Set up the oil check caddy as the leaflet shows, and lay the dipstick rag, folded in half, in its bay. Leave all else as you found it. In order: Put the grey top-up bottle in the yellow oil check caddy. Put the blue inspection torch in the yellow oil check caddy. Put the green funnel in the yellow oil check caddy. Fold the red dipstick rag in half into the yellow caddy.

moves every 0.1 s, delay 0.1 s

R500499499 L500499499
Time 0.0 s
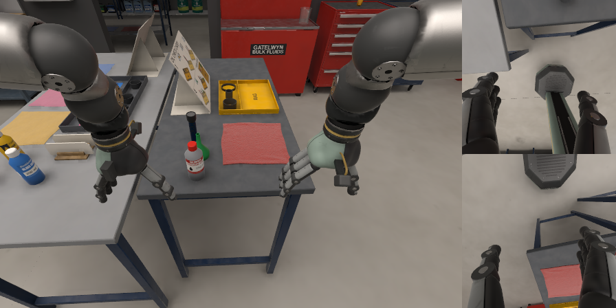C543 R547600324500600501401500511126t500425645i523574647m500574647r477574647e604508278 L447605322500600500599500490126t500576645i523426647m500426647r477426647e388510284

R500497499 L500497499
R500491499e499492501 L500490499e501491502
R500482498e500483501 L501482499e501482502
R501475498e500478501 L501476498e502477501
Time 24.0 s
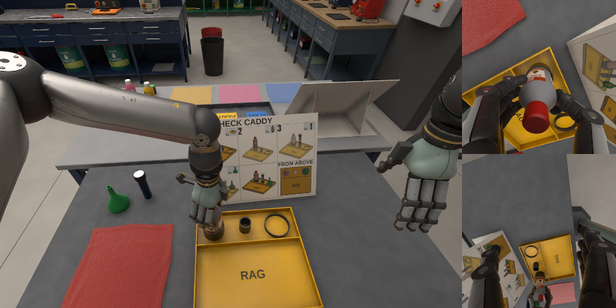C543 R588599319500600500489500401126t500425645i523574647m500574647r477574647e623510255 L485647334499600497547503588052t500534645i523473646m500464648r477472646e422542319

L499501499t500492498i500503499m500507499r500503499
L499501499t500499500i500501500m500501500r500501500
L499501499t500501500i500499500m500499500r500499500
Lt500501500
Lt500501500i500498500m500499500r500499500
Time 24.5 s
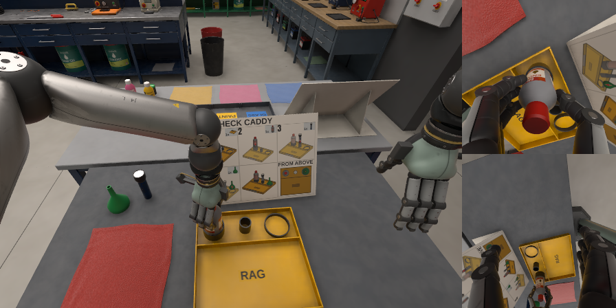C543 R588600319500600500489500401126t500425645i523574647m500574647r477574647e623510255 L485647335499600497547503588055t500535645i523472646m500463648r477471646e422542319

R499499499 Lt500501500m500499500r500498500
L499495499t500505500i500495500m500495500r500495500
L499482499t500509500i500489501m500493500r500487500
L499467499t500511500i500486500m500491499r500485500
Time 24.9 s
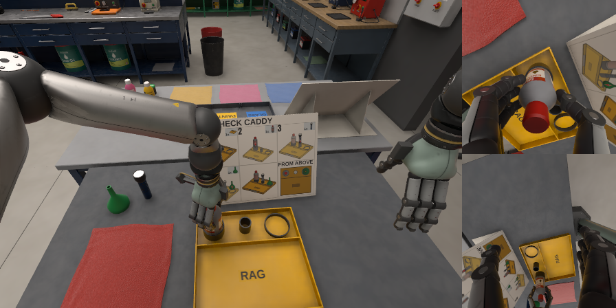C543 R588599319500600499489499401126t500425645i523574647m500574647r477574647e623510255 L485646334499600497547503588060t500537645i523469646m500460648r477468646e422541319

L498455498t500507500i500489500m500494499r500490500
L490455503t500496500i500502500m500504499r500503500e489472489
L474469513t500495500i500505500m500507500r500505500
L459484521500500500500i500505500m500505500
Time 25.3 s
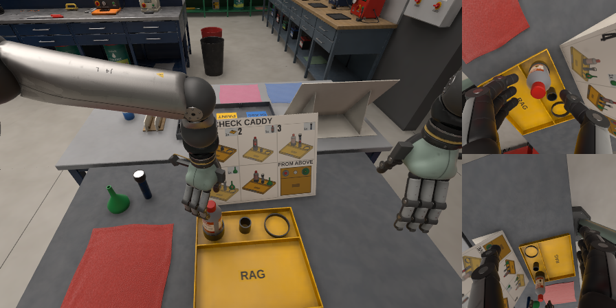C543 R588600319500600500489500401126t500425645i523574647m500574647r477574647e623510255 L480628337499600498547502588066t500542645i523461647m500458647r477460647e415530314

L451495525t500496500i500503500m500505500r500504500
L450499526501500500500t500499500i500501500m500501500r500501500
L451500525t500495499i500503500m500503500r500503500
L451500525t500498500i500501500r500501500
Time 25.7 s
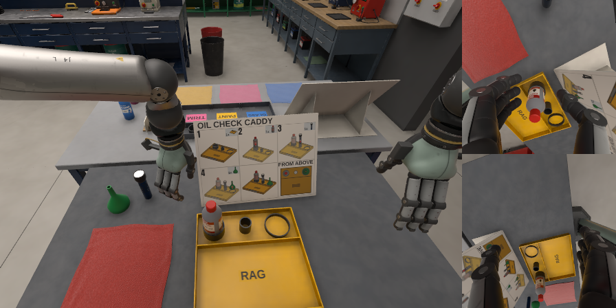C543 R588600319500600499489499401126t500425645i523574647m500574647r477574647e623510255 L463627347500600498547502588061t500539645i523464647m500461647r477463647e406530310

L451499525501500500500t500497500i500501500r500502500e482500490
L451499525t500501500i500499500m500502500r500501500
L451499525502500500500t500501500
L452501525t500501500
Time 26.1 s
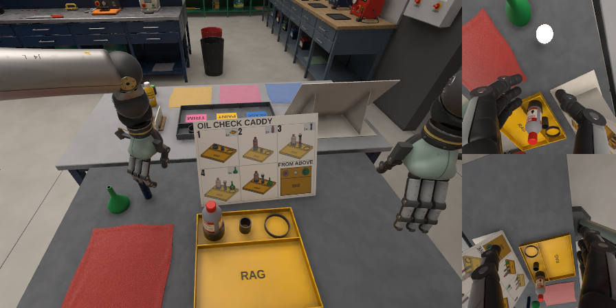C543 R588600319500600500489500401126t500425645i523574647m500574647r477574647e623510255 L441627359500600498547501588057t500537645i523464647m500463647r477464647e396531306

L454504523
L463510518
L481517509
L493517503
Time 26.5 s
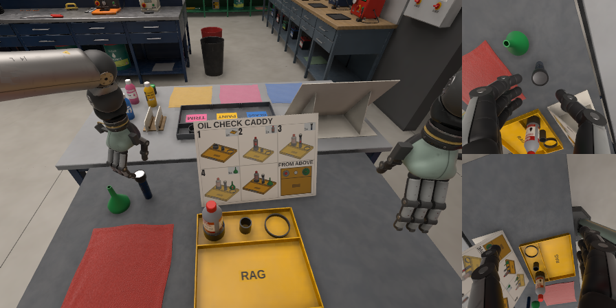C543 R588600319500600500489500401126t500425645i523574647m500574647r477574647e624510255 L424630368501600499547500588057t500538645i523464647m500463647r477464647e393534304

L499508500
hold
L501499498
hold
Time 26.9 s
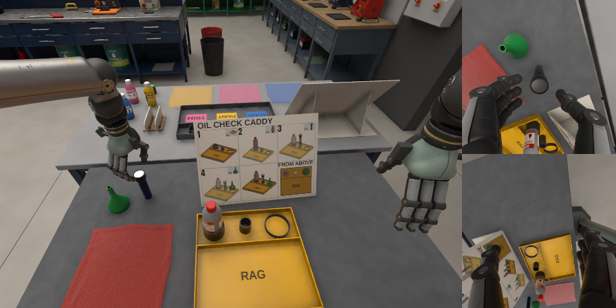C543 R588600319500600500489500401126t500425645i523574647m500574647r477574647e623510255 L423634368500600500547500588057t500538645i523464647m500463647r477464647e393536305

hold
hold
L500499499
hold
L501498499
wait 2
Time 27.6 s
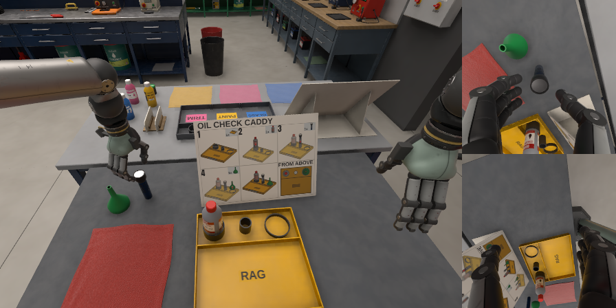C543 R588600319500600500489499401126t500425645i523574647m500574647r477574647e623510255 L424633368500600500547500588057t500538645i523464647m500463647r477464647e393536305

L500499499
hold
L500500499t500499500i500501500m500502500r500501500
L500508499t500497500r500502500
L501518499t500499500m500501500r500501500
L500522498i500501500m500501500
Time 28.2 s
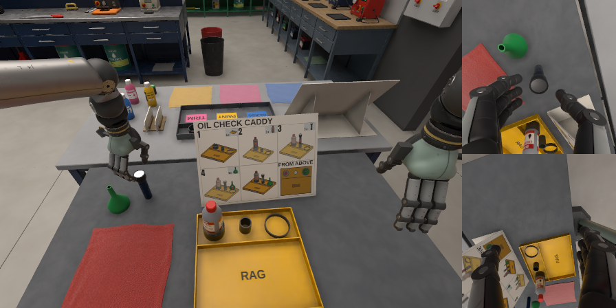C543 R588600319500600500489500401126t500425645i523574647m500574647r477574647e623510255 L424636369500600500547500588054t500537645i523464647m500465647r477465647e393538306

L500520499t500499500i500501500m500502500r500502500e501514504
L500512499t500495500i500505500m500505500r500505500e500513503
L500504498t500492500i500508500m500508500r500508500e501507502
L500500498t500489500i500511500m500511500r500511500
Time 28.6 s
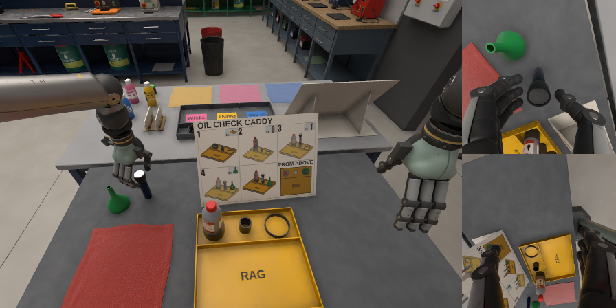C543 R588600319500600499489499401126t500425645i523574647m500574647r477574647e623510255 L424643368500600500547500588052t500536645i523466647m500466647r477467647e393542306

Lt500488500i500512500m500512500r500512500
Lt500494500i500505500m500504500r500504500
Lt500496499m500502499r500501499
Lt500494498i500500499m500504498r500500499
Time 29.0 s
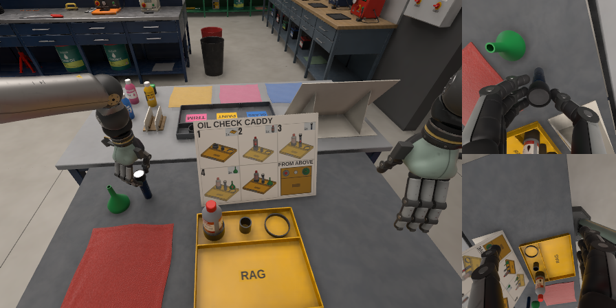C543 R588599319500600500489500401126t500425645i523574647m500574647r477574647e623510255 L424643368500600500547500588035t500526646i523477647m500474647r477477647e393542306

Lt500492497i500501499m500506498r500502499
Lm500507498
Lt500492498i500503499m500509498r500504499
Lt500493498m500510498
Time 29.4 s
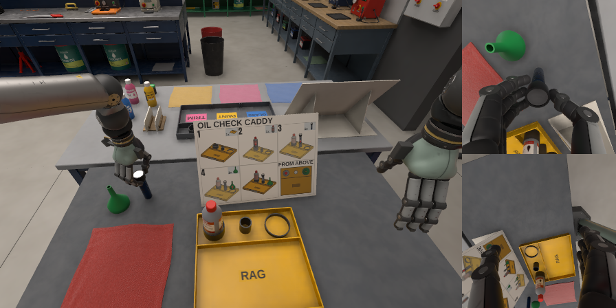C543 R588599319500600499489499401126t500425645i523574647m500574647r477574647e623510255 L424643368500600500547500588034t500524644i523478646m500473647r477479646e393542306

hold
Lr500501500
hold
L500498499
L500489499
L500477498
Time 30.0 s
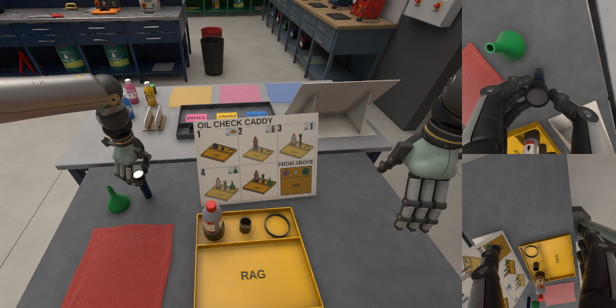C543 R588599319500600499489499401126t500425645i523574647m500574647r477574647e623510255 L424643368500600499547500588033t500524644i523480645m500473647r477481645e393542306

L503464495
L507458490
L517468478
L527485466
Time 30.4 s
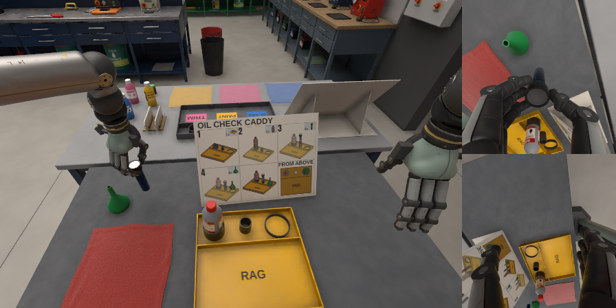C543 R588599318500600499489499401126t500425645i523574647m500574647r477574647e623510255 L428627364500600500547500588033t500524644i523480645m500473647r477481645e390535302

L532496460
L533498459e497497497
L533499458e500494498
L534499458e505488500
